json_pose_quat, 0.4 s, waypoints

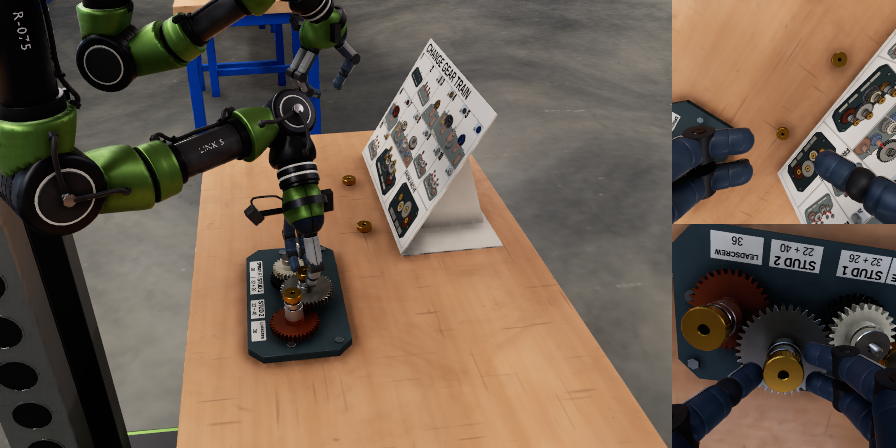R 356 -107 83, 0 0 -100, -25 97 0, 29, tips 0 -24 145, 12 22 146, -12 23 146. L 419 203 251, 0 0 -100, 85 52 0, 38, tips 0 28 130, 12 -27 130, -12 -27 131. Base. Camera 327 -951 698, 8 84 -53, 99 -10 -2
{"right": {"position": [0.356, -0.107, 0.083], "rotation": [0.001, 0.124, -0.992, 0.002], "gripper": 0.029, "thumb": [0.000, -0.024, 0.145], "index": [0.012, 0.022, 0.146], "middle": [-0.012, 0.023, 0.146]}, "left": {"position": [0.419, 0.203, 0.251], "rotation": [0.000, 0.490, 0.872, -0.001], "gripper": 0.038, "thumb": [0.000, 0.028, 0.130], "index": [0.012, -0.027, 0.130], "middle": [-0.012, -0.027, 0.131]}, "base": [0.000, 0.000, 0.000]}

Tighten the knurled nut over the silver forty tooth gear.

{"right": {"position": [0.355, -0.108, 0.083], "rotation": [-0.002, 0.530, -0.848, 0.002], "gripper": 0.032, "thumb": [0.000, -0.025, 0.145], "index": [0.012, 0.024, 0.146], "middle": [-0.012, 0.024, 0.146]}, "left": {"position": [0.419, 0.203, 0.252], "rotation": [0.000, 0.496, 0.868, 0.002], "gripper": 0.037}}
